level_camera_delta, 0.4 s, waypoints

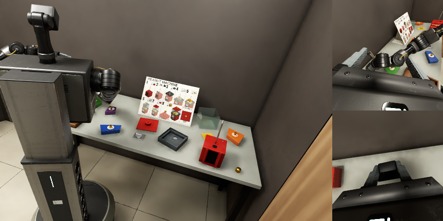R -528 766 1524, 12 67 73, 99 0 -17, 47. L -626 499 1308, 90 31 31, 21 31 -93, 110. Base. Camera 841, 7 52 85, 99 -13 0

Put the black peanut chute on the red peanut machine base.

R500389501500500500490 L500403500 B500500500
